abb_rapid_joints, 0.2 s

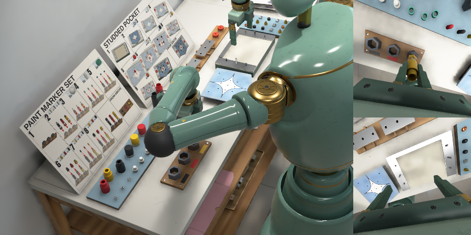R joints 102 54 -90 115 126 -110 96, 466 -242 143, 0 0 -100, 0 -100 0, 110. L joints 103 63 -98 135 117 -102 119, 374 242 108, 0 1 -100, 25 -97 -1, 24. Torso joints 251. Base. Camera -441 1212 1379, 48 -54 -69, -81 -58 -11
T_ROB_R: MoveAbsJ [102.4,54.2,-90.4,114.7,125.9,-109.7,95.8], vmax, fine, tool0;
T_ROB_R: g_MoveTo 110.0;
T_ROB_L: MoveAbsJ [102.6,62.6,-98.4,135.0,116.9,-102.2,118.7], vmax, fine, tool0;
T_ROB_L: g_MoveTo 24.3;
Set_torso [250.7];
Set_base [0.0,0.0,0.0];

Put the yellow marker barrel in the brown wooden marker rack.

T_ROB_L: MoveAbsJ [102.0,62.6,-98.6,135.0,116.0,-101.9,118.6], vmax, fine, tool0;
T_ROB_L: g_MoveTo 0.0;
Set_base [0.1,0.0,0.0];
